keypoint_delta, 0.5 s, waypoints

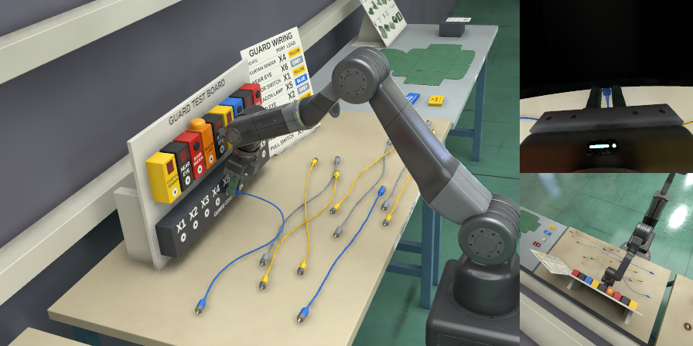R -156 828 1509, -34 93 15, 42 0 91, 17. Base. Camera 914, -5 46 89, 100 10 0

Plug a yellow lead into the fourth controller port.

R512490494495500490505500510 B500500500
